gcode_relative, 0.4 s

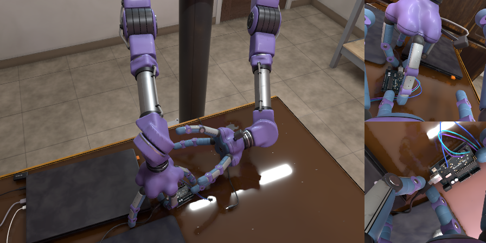R 774 -277 21, 5 5 -100, 89 45 7, 5, tips 0 -13 178, 116 0 177, 1 12 178, -116 0 177. L 709 -186 112, 20 -98 -7, -36 -14 92, 195, tips 0 110 179, 110 0 179, 1 -110 178, -110 0 179. Camera 1271 -327 904, -67 14 -73, 20 98 1

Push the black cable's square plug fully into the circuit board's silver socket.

T1 G91 G1 X-0.9 Y1.2 Z0.0 A0.0 B0.0 C0.0 S0.0
T2 G91 G1 X-0.3 Y-0.3 Z-2.0 A-0.3 B0.1 C0.6 S195.4
